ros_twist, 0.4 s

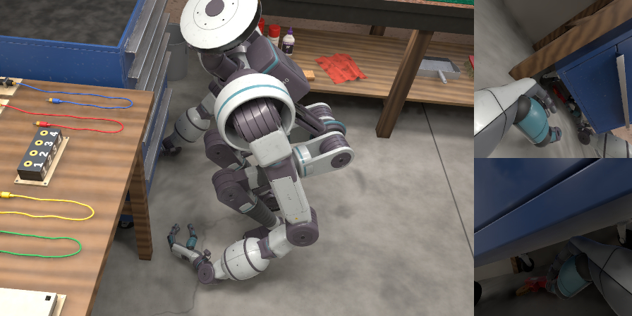R 576 -365 41, 58 70 -41, 78 -36 51, 3, tips 22 42 153, 29 56 150, 5 75 154. L 372 37 82, -17 -99 -1, -97 16 17, 34, tips 21 -31 153, 30 -85 155, 6 -85 155. Base. Camera 506 1203 1734, -20 -67 -72, -98 21 7

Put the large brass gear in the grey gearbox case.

right_twist: {linear: {x: -0.016, y: 0.017, z: 0.000}, angular: {x: 0.02, y: 0.01, z: 0.09}}
right_gripper: {position: 0.000}
right_thumb: {thumb_x: -0.002, thumb_y: -0.005, thumb_z: 0.002}
right_index: {index_x: 0.000, index_y: 0.003, index_z: 0.001}
right_middle: {middle_x: 0.001, middle_y: -0.001, middle_z: 0.000}
left_twist: {linear: {x: 0.000, y: 0.000, z: 0.000}, angular: {x: 0.00, y: 0.00, z: 0.00}}
left_gripper: {position: 0.034}
left_thumb: {thumb_x: 0.000, thumb_y: 0.000, thumb_z: 0.000}
left_index: {index_x: 0.000, index_y: 0.000, index_z: 0.000}
left_middle: {middle_x: 0.000, middle_y: 0.000, middle_z: 0.000}
cmd_vel: {linear: {x: 0.000, y: 0.000}, angular: {z: 0.000}}
